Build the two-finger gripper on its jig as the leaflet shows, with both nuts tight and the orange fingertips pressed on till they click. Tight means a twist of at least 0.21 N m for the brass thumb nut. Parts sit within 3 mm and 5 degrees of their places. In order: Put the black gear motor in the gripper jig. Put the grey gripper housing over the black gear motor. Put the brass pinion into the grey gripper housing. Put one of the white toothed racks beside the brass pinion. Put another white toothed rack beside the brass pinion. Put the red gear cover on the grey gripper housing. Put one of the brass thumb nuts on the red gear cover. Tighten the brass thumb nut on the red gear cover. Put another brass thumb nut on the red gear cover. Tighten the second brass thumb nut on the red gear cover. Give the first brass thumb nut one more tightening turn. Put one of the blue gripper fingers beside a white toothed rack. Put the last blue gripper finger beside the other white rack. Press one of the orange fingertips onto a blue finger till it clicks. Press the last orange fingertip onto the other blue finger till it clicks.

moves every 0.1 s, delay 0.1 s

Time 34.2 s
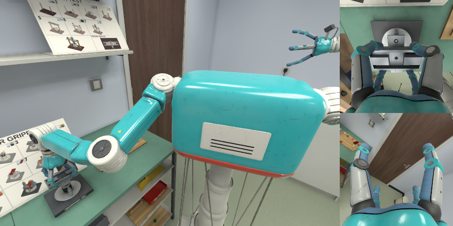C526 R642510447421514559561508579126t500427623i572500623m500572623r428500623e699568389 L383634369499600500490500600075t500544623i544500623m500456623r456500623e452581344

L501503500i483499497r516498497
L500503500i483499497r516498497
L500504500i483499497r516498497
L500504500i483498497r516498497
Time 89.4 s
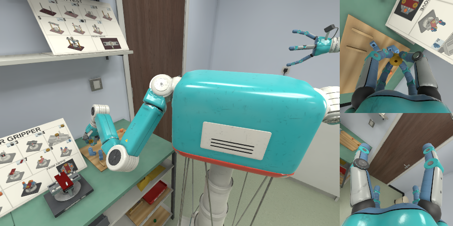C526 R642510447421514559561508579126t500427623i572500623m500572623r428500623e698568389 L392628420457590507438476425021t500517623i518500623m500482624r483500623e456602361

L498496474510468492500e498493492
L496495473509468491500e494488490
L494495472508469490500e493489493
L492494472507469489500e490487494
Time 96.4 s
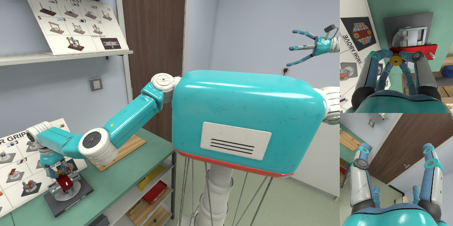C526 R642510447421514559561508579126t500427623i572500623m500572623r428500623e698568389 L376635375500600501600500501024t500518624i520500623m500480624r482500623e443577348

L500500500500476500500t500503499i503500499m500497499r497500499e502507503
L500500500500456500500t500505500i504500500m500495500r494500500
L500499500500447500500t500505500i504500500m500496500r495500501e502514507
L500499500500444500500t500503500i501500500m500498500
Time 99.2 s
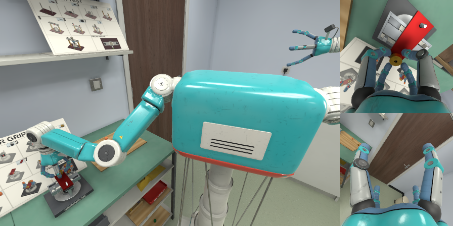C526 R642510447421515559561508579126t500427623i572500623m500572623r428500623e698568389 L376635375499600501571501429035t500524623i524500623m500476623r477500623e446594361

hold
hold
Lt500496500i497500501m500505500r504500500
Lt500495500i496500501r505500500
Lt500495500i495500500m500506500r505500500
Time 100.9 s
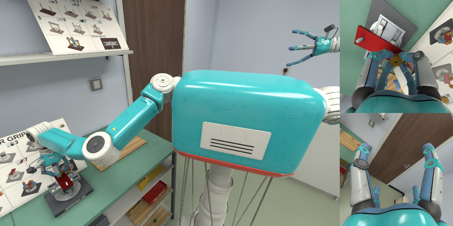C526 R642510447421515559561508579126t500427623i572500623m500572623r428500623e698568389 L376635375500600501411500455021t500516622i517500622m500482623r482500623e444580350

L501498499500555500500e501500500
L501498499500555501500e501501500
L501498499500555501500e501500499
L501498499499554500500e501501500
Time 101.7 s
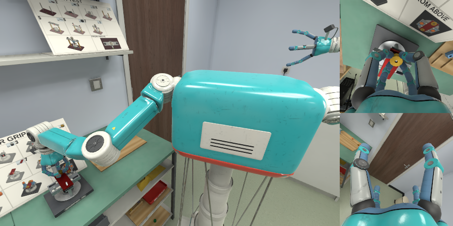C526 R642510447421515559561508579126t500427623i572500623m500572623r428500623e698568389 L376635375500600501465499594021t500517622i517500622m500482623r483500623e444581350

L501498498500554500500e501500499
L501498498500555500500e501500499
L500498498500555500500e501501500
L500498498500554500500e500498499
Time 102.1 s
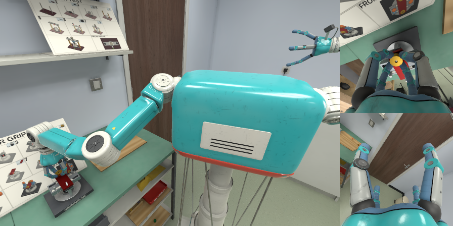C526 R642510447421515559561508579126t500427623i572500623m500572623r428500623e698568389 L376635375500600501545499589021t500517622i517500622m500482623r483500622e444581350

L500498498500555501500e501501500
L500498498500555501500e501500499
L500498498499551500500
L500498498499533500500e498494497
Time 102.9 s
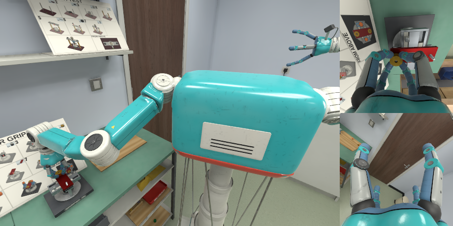C526 R642510447421515559561508579126t500427623i572500623m500572623r428500623e698568389 L376635375500600501600500505021t500517622i517500623m500482623r483500622e444579349

Lt500491496i486500493m499515493r515500493
Lt500501500i499500500m500501500r501500500
L500498499500498500500t500502500i501500500m500499500r499500500
L500498499500494500500t500502500i502500500m500498500r497500500
L500499499500476500500t500503499i503500499m500497499r497500499
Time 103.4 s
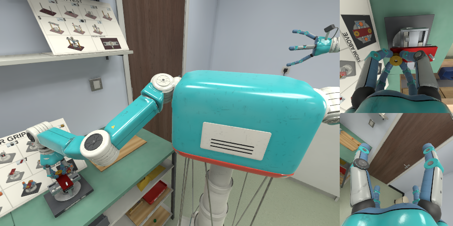C526 R642510447421514559561508579126t500427623i572500623m500572623r428500623e699568389 L376635375500600501600500509026t500519623i520500623m500480624r481500623e444579349

L500499499500456500500r497500499e502511506
L500499500500446500500t500502500
L500499501500445500500e502514509
L500499501500445500500i501500500m500498500r499500500
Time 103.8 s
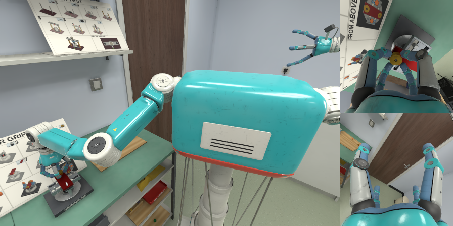C526 R642510447421514559561508579126t500427623i572500623m500572623r428500623e698568389 L376635375500600501567500574031t500522622i522500623m500478623r478500622e445584352

L500499500500445500500e501515510
L500499500500445500500t500501501r498500501
L500500500500445500500t500502501e501514512
L500499500500446500500i501500501
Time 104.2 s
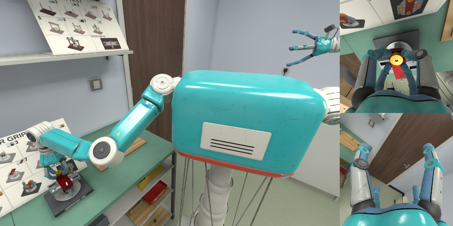C526 R642510447421514559561508579126t500427623i572500623m500572623r428500623e698568389 L376635375499600501490499599033t500523623i523500623m500476623r477500623e446590357

L500499500500445499500e500507507
L500499500500445500500i501500500e499501501
L500499500500446500500e500500500
L500499500500446500500e500501501
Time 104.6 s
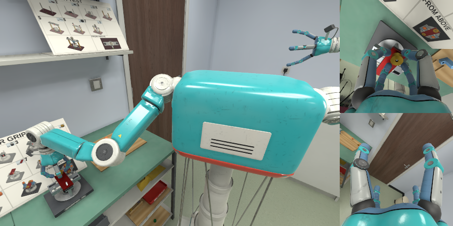C526 R642510447421514559561508579126t500427623i572500623m500572623r428500623e698568389 L376635375500600501419499559034t500524623i524500623m500476623r476500623e446592358

L500499500500445500500e500499499
L500499500500444500500e500499499
L500499500500445500500e500501501
L500499500500444499500e499500501
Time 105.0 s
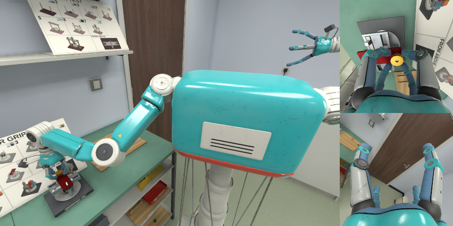C526 R642510447421514559561508579126t500427623i572500623m500572623r428500623e698568389 L376635375499600501402500479034t500524623i524500623m500476623r476500623e446592358

L500499500500445499500e499501502
L500499500500445500500e500502502
L500499500500445500500e501500499
L500499500500445500500e500499499
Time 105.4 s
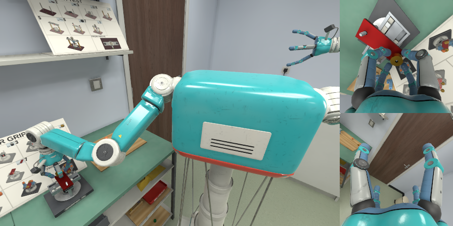C526 R642510447421514559561508579126t500427623i572500623m500572623r428500623e698568389 L376635375500600501451501413034t500524623i524500623m500476623r476500623e446592358

L500499500500445500500e500501501
L500499500500444500500e500500500
L500499500500444500500e500499499
L500499499500445500500
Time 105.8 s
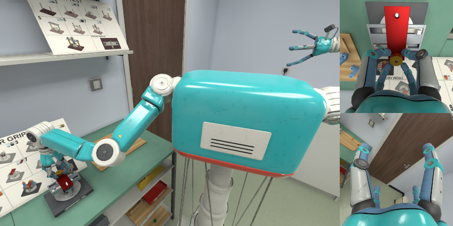C526 R642510447421514559561508579126t500427623i572500623m500572623r428500623e698568389 L376635375499600501532501405034t500524623i524500623m500476623r476500623e446592358

L500499499500449500500
L500499501500469500500
L500499501500489500500
hold
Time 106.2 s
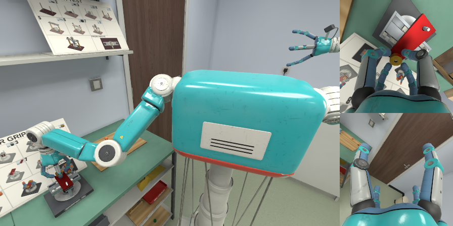C526 R642510447421515559561508579126t500427623i572500623m500572623r428500623e698568389 L376635375499600501573501432034t500524623i524500623m500476623r476500623e446595361

hold
Lt500496500i496500500m500503500r504500500
L500499500500501500500t500495500m500504500r505500500
Lt500495500i496500500m500504500r505500500
L500499500500505500500t500495500i495500500m500504500r505500500
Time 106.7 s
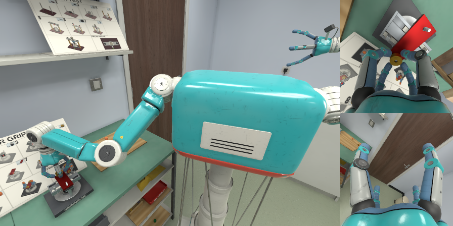C526 R642510447421514559561508579126t500427623i572500623m500572623r428500623e698568389 L376635375499600501573501432028t500520623i521500623m500479623r480500623e446594361

L500500500500524500500t500495500m500505500r505500500
L500499500500544500500t500499500i499500500m500501500r501500500
L500499500500553500500t500492496i489500495m500511495r512500494
L500500500500554500500t500485491i479500488m500522488r523500487
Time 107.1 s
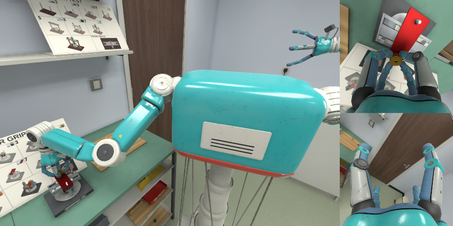C526 R642510447421514559561508579126t500427623i572500623m500572623r428500623e698568389 L376635375499600501535501406025t500518624i519500623m500479624r481500624e446590356

L500499500500554500500t500480488i473500483m500529482r529500481e498487490
L500499500500555500500m500527483
L500498500500555500500
L501498500500554500500t500484491i478500487m500524486r525500485e498488492
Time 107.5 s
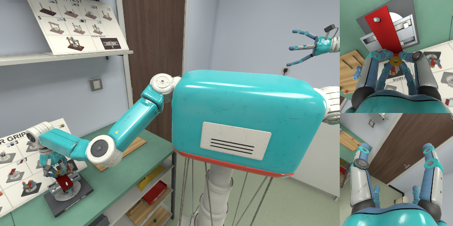C526 R642510447421514559561508579126t500427623i572500623m500572623r428500623e698568389 L376635375500600501455501411021t500516623i517500622m500481622r483500623e445583352

L501498500500555500500t500482489i475500485m500527484r528500483
L501498500500555500500e499494497
L501498499499554500500e500499499
L502498499499555500500e501501500
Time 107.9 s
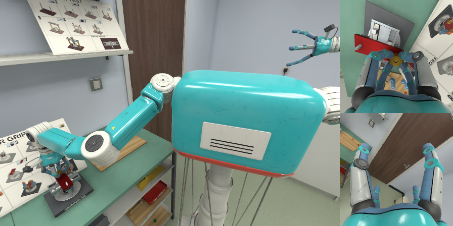C526 R642510447421515559561508579126t500427623i572500623m500572623r428500623e698568389 L375635375500600501404500473021t500516623i517500622m500481622r483500623e444580350

L502498499500556500500e501500499
L501498499500555500500e501501500
L502498498500554500500e501500499
L501498498500554500500e501501500
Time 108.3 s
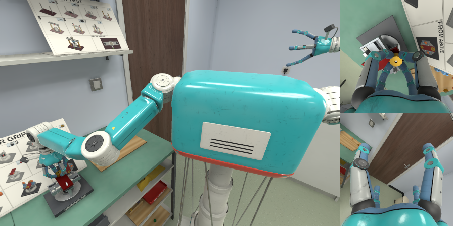C526 R642510447421515559561508579126t500427623i572500623m500572623r428500623e698568389 L376635375499600501416499554021t500516623i517500622m500482622r483500623e444580350

L501498498499554500500e501500499
L501498498499555500500e502502500
L501498498500555500500e501500499
L501498497500554500500e502501500
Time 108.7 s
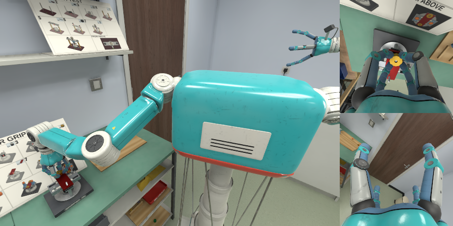C526 R642510447421515559561508579126t500427623i572500623m500572623r428500623e698568389 L376635376500600501484499599021t500516623i517500622m500482622r483500623e444581350

L501498497499554501500e501499499
L500498497499555500500e501501500
L500498497500554500500e500499499
L500498498500554500500e500501500
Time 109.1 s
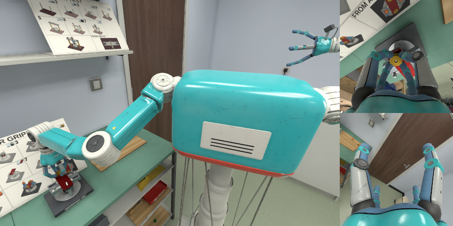C526 R642510447421514559561508579126t500427623i572500623m500572623r428500623e698568389 L376635375500600501562499579021t500516623i517500622m500482622r483500623e444581350

L500498498499555501500e500499499
L499498498500552501500
L499498498500535500500t500483491i477500487m499524486r525500485
L499498498499516500500t500482489i475500484m499526483r527500482
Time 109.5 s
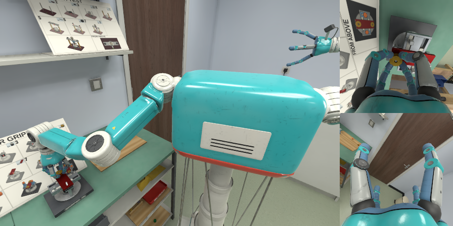C526 R642510447421515559561508579126t500427623i572500623m500572623r428500623e698568389 L376635375500600502599500513021t500516623i517500622m500482622r483500623e444578349

Lm499527483
L499498499500501500500m499526483
Lm499526484r527500483
hold
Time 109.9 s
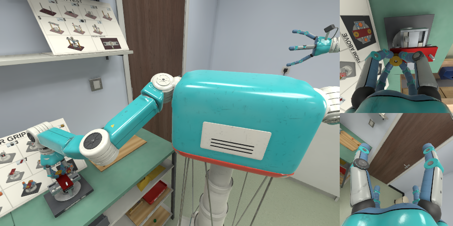C526 R642510447421514559561508579126t500427623i572500623m500572623r428500623e698568389 L376635375500600501600500504021t500516622i517500622m500482622r483500622e444578349

Lt500486492i480500489m499521488r521500488
Lt500495498i493500497m500508497r508500497
Lt500501500i501500500m500499500r499500500
L499498499500498501500t500502500i502500500m500498500r498500500
L499498499500494500500t500503500i503500500m500497500r497500500
L500499499500476500500t500503500i503500500m500496500r497500500e501508504
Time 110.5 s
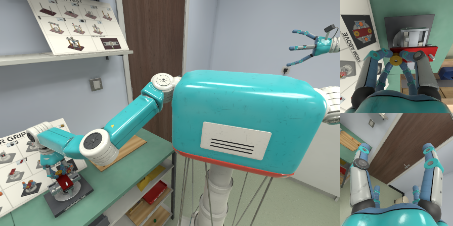C526 R642510447421514559561508579126t500427623i572500623m500572623r428500623e698568389 L376635375500600501600500508027t500519623i521500623m500479623r480500623e444578349

L500499500500456500500m500498500r497500500
L500499500500447500500e502514507
L500499500500445500500t500502500r498500500
L500499501500445500500i501500500e502514509
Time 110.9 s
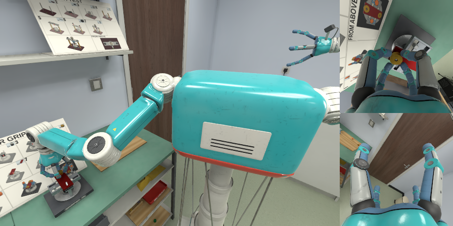C526 R642510447421514559561508579126t500427623i572500623m500572623r428500623e698568389 L376635375499600501568500574031t500522623i523500623m500477623r478500623e445583351

L500499500500445500500t500502500m500499500
L500500500500445500500r499500500e502515511
L500499500500445500500
L500499500500444500500e501515513
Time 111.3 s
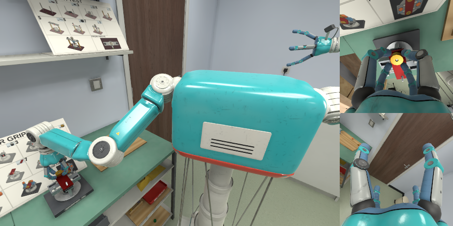C526 R642510447421514559561508579126t500427623i572500623m500572623r428500623e698568389 L376635375499600501490499600034t500524623i523500623m500476623r476500623e446589356

L500499500500445500500e500509508
L500500500500445500500e500502503
L500499500500445500500e500500501
L500499500500445500500e500500500
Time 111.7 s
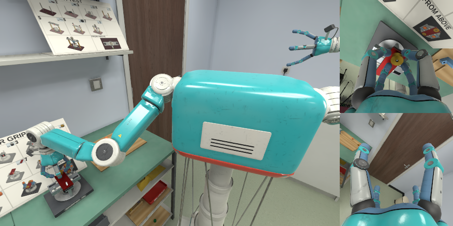C526 R642510447421514559561508579126t500427623i572500623m500572623r428500623e698568389 L376635375499600501419499559034t500524623i523500623m500476623r476500623e446592358

L500499500500445500500
L500498500500445500500e500502502
L500499500500445500500e500498498
L500499500500444500500e500498498
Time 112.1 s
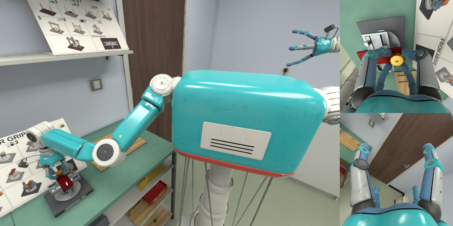C526 R642510447421514559561508579126t500427623i572500623m500572623r428500623e698568389 L376635375500600501402500479034t500524623i523500623m500476623r476500623e446592359

L500499500501445500500e500501501
L500499500501445500500e500500500
L500499500500446499500e499498499
L500499499500445499500e499500500
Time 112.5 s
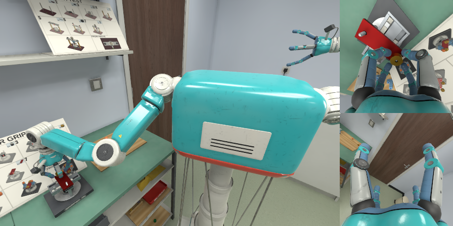C526 R642510447421514559561508579126t500427623i572500623m500572623r428500623e698568389 L376635375500600501450501413034t500524623i523500623m500476623r476500623e446592358

L500499500500444500500e500501500
L500499500500445500500e501499499
L500499500500445500500
L500499500500444500500e500502502
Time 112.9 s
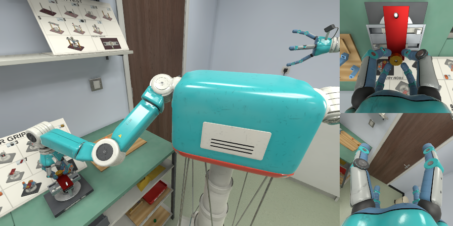C526 R642510447421514559561508579126t500427623i572500623m500572623r428500623e698568389 L376635375499600501531501405034t500524623i523500623m500476623r476500623e446592359

L500499500500448499500
L500499500500469500500
L500500501501489500500
hold
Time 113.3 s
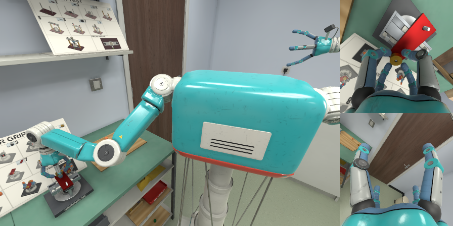C526 R642510447421514559561508579126t500427623i572500623m500572623r428500623e698568389 L376635375500600501573501432034t500524623i523500623m500476623r476500623e446594360

L500498499500500500500
Lt500496500i496500500m500504500r504500500
L500499500t500495500r505500500
L500500500500501500500t500495500i495500500m500504500r505500500
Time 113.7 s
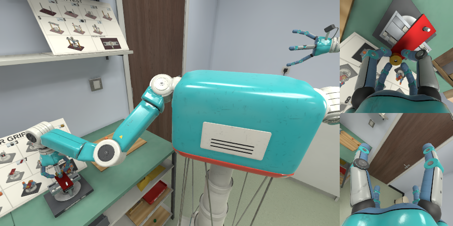C526 R642510447421514559561508579126t500427623i572500623m500572623r428500623e698568389 L376635375500600501573501432029t500521623i521500623m500478623r479500623e446594360

Lt500495500i495500500m500505500r505500500
L500499500500505500500t500495500i500500501m500502500r505500500
L500499500500524500500t500497498i495500498m500505498r505500498
L500500500500544500500t500490494i484500492m500516492r515500492
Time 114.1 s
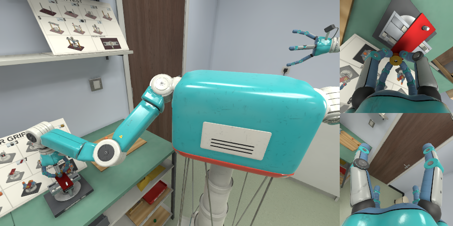C526 R642510447421514559561508579126t500427623i572500623m500572623r428500623e698568389 L376635375500600501561501421025t500518624i520500624m500480624r481500624e446592359

L500500500500553500500t500486491i478500487m500522488r521500487
L500499500500554500500t500486493i479500489m500521489r520500489e499487489
L500498500500555501500
L501498500500555501500t500488494i480500490
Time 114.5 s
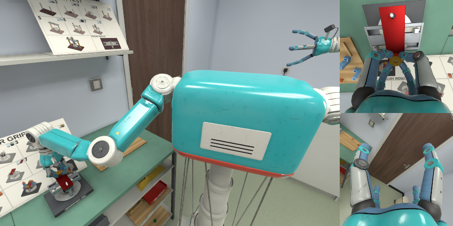C526 R642510447421514559561508579126t500427623i572500623m500572623r428500623e698568389 L376635375500600501483501401022t500516622i518500622m500481623r483500623e445586353

L501498500500554500500e499488492
L501498500500554500500t500486492i478500487m500523487r522500487
L501498500500555500500t500484491i476500486m500525485r525500485
L501498500500555500500t500482489i473500483m500528483r527500482e500497498
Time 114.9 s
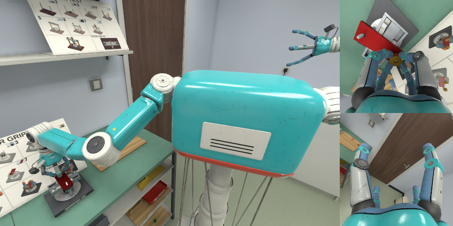C526 R642510447421515559561508579126t500427623i572500623m500572623r428500623e698568389 L375635375500600501416501446022t500516622i518500622m500481622r483500623e444580350

L501498499500554500500m500527483e501501500
L502498499500554500500t500482490e501501500
L502498499500554500500e501499499
L501498499500555500500e501502501
